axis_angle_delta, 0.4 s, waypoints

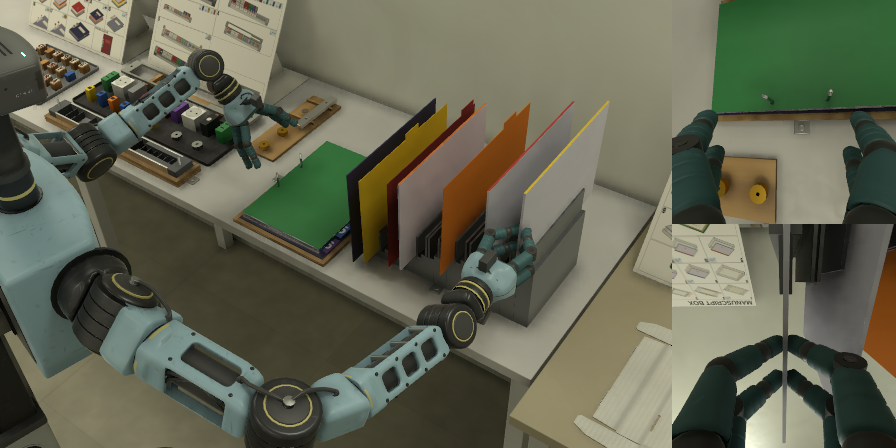R 679 -421 246, 97 24 0, -24 97 0, 0, tips 18 -6 130, 19 8 130, -19 7 130, -19 -6 130. L 635 259 95, 32 -44 -84, -94 -23 -24, 112, tips 19 66 131, 19 -66 131, -19 -66 131, -19 66 131. Base. Camera -123 -1065 1211, 42 61 -67, 79 -62 -7

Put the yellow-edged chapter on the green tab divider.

right position: 0.0 -0.1 2.1; rotation: 0.27 -0.96 0.02 0.5; gripper: 0.0; thumb: 0.0 2.3 -1.5; index: 0.0 -3.7 -2.8; middle: 0.0 -3.7 -2.9; ring: 0.0 3.5 -2.7
left position: 0.0 0.0 0.0; middle: 0.0 0.0 0.0
base: 0.0 0.0 0.0
